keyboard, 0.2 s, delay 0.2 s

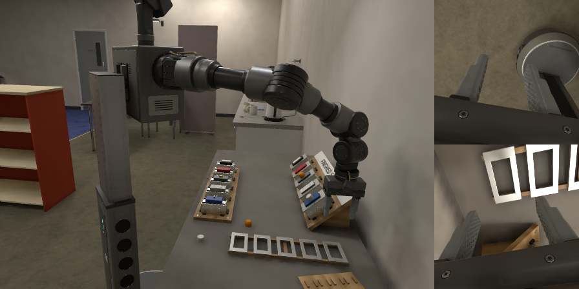R 397 467 820, -1 100 1, -100 -1 9, 68. L -269 413 1779, 0 100 0, 54 0 -84, 45. Base. Camera 619, 1 29 96, 100 -2 0

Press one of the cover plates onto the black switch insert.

R> f32
